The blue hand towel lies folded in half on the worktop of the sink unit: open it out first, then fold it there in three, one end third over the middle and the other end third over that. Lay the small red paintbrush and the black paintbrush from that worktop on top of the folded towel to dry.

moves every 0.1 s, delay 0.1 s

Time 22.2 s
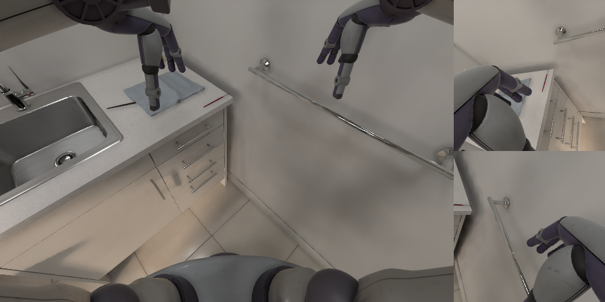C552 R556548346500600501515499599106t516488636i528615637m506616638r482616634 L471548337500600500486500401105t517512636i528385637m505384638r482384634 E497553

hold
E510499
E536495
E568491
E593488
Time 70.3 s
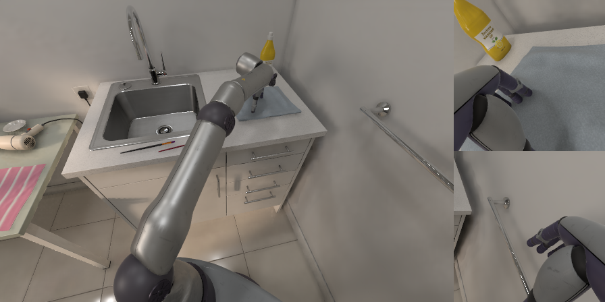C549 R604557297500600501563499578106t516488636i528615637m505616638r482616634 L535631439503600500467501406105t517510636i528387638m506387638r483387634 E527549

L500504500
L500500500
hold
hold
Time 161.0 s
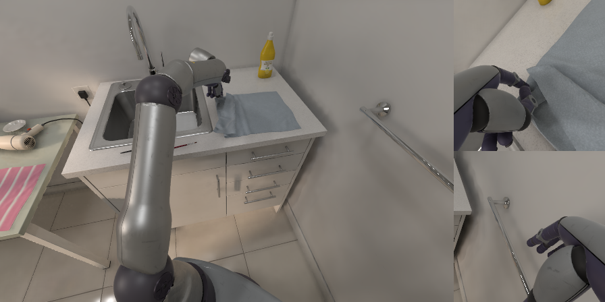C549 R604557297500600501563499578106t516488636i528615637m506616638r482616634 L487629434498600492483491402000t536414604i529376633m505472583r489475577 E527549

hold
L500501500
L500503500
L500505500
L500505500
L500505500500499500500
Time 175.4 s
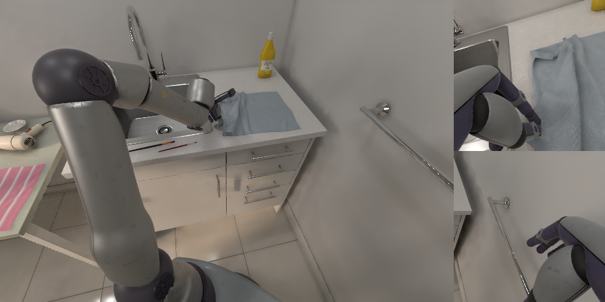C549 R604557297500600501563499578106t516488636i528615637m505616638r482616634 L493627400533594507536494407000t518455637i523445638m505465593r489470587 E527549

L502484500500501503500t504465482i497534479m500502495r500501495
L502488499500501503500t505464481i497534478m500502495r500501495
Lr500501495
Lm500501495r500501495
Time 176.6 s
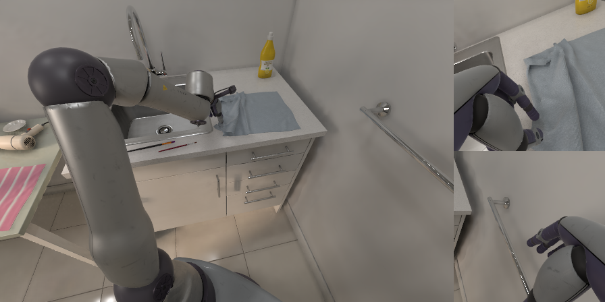C549 R604557297500600501563499578106t516488636i528615637m506616638r482616634 L493623401527596503523497403004t517468637i524430638m505464593r489470585 E527549

L499502504501517504500
L500502504501517504500
L499502504501517504500
L498502504501517504500
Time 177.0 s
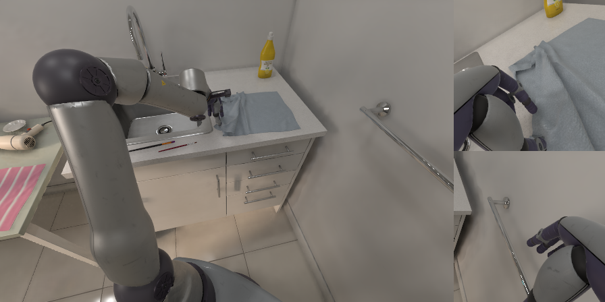C549 R604557297500600501563499578106t516488636i528615637m505616638r482616634 L493625402521598498497499400016t517475637i525422638m506464599r489469589 E527549

L499502504501516504500
L500502503501515504500
L500502502500512503500
L500501501500508502500
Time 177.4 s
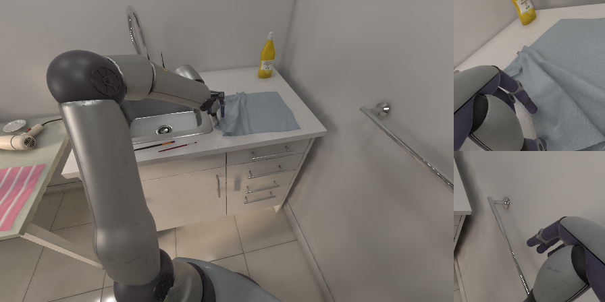C549 R604557297500600501563499578106t516488636i528615637m506616638r482616634 L492625404515599495473499404016t517476637i525422638m506464599r489469589 E527549

L500500500500504501500
hold
hold
L500502500500498500500t500497500i500502500
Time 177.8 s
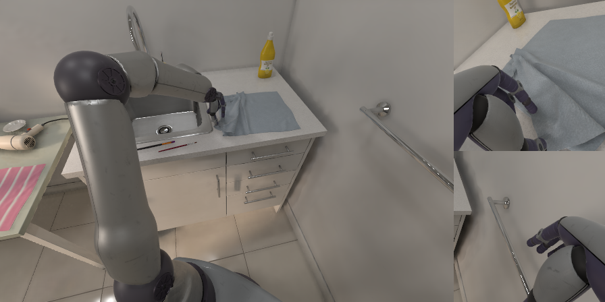C549 R604557297500600501563499578106t516488636i528615637m505616638r482616634 L492626404513599494466499406016t517476637i525422638m506464599r489469589 E527549

L499504501501496500500t500496500i500504500m500500499r500500499
L497506502502494500500t501484497i499515496m500502496r500501496
L500507500502494500500t499500500i500501500m500500499r500500499
L502507499502495499500t500489498i499511497m500501498r500501498
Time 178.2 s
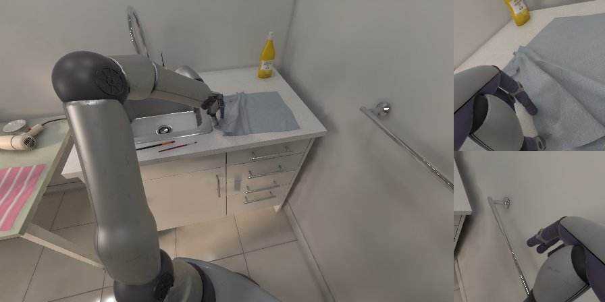C549 R604557297500600501563499578106t516488636i528615637m506616638r482616634 L491627405513599496471500404008t517470636i524428637m506464598r489469587 E527549

L502505499501496499500t499506502i500494502m500499502r500500502
L501503499
Lt500507501
hold
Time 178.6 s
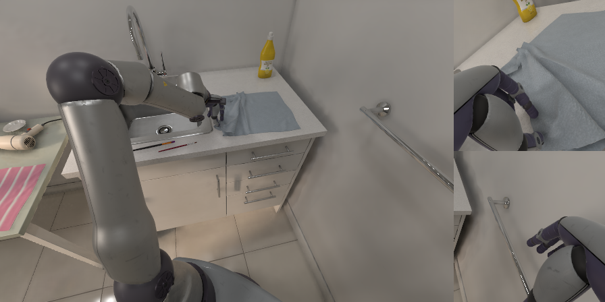C549 R604557297500600501563499578106t516488636i528615637m505616638r482616634 L492629404514599498477501403006t516469637i524429637m506464598r489470587 E527549

Li500499500
hold
L500502500
L500504500
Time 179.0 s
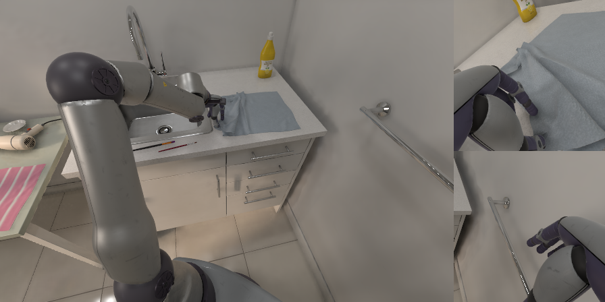C549 R604557297500600501563499578106t516488636i528615637m505616638r482616634 L492630404514599498477502403010t517472636i525426638m506464598r489470588 E527549

L500505500
L500505500
L499505500
L499506500
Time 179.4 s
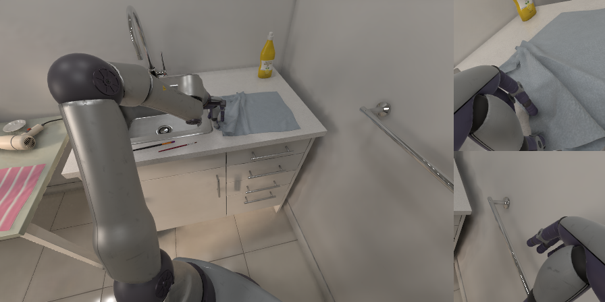C549 R604557297500600501563499578106t516488636i528615637m505616638r482616634 L492631404514599499477502403010t517472636i525426638m506464598r489470588 E527549

hold
L500506501500500500500t499501501
Lt500499500i500503499
Lt500494499i499508498m500501496r500501496
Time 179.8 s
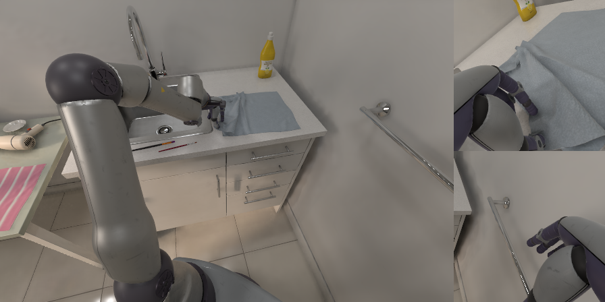C548 R604557297500600501563499578106t516488636i528615637m505616638r482616634 L492631404514599499477502403009t517471636i525426638m505464598r489470588 E527549

Lt500490498i499512497m500502495r500502495
Lt500489498i499511497m500502495r500501495
Lm500502495r500501495
Lt500497500i500501500m500502495r500501495
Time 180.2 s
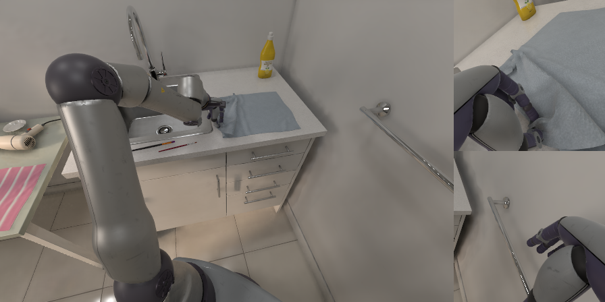C548 R604557297500600501563499578106t516488636i528615637m505616638r482616634 L492632404514599498477502403000t518462634i524437635m506466593r489471583 E527549

L500503503t499502502i500497502m500502495r500501495
Lt498505502i500495502m500502495r500501495
Li500495502m500501495r500500496
Lm500500497r500499498
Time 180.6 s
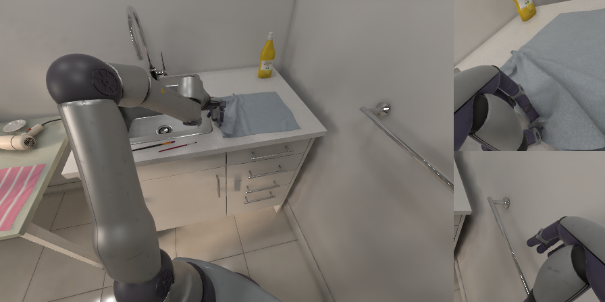C548 R604557297500600501563499578106t516488636i528615637m505616638r482616634 L492632404514599499477502403000t518461634i524436636m505468587r489472577 E527549

Lt498505502m500499501r500499501
Li500496502m500499504r500499504
L499503502497500501500t498506502m500499506r500499506
L500504502495500502500m500499506r500499506
L501504500t498504501m500498505r500499505
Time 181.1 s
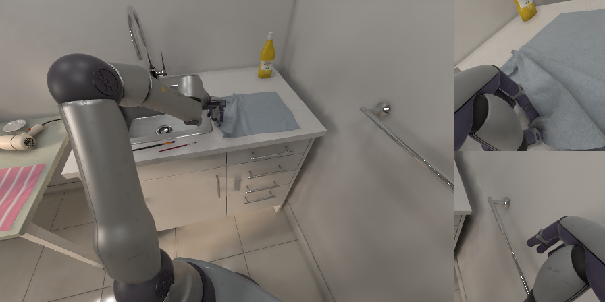C548 R604557297500600501563499578106t516488636i528615637m505616638r482616634 L492632404514599499477502403000t518461635i524435637m506467588r489471578 E527549

Li500497501
Lm500499503r500500502
Lr500500502
hold
